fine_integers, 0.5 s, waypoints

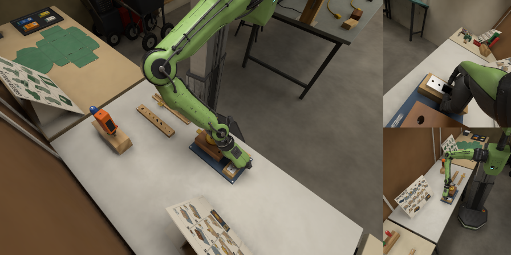R 265 -415 44, 4 12 -99, 98 -19 2, 16, tips 16 25 107, 17 67 108, 6 45 64, -10 42 57. Base. Camera 263 -790 806, -28 47 -84, 85 52 1
26530,-41492,4400,-23666,-19603,-1649,1577,1629,2518,10686,1742,6712,10779,599,4479,6440,-1029,4243,5680,0,0,0

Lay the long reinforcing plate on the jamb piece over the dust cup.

26567,-41573,4018,-24090,-19945,-751,108,1654,2721,10485,1779,6281,10614,599,4480,6431,-1027,4247,5672,0,0,0
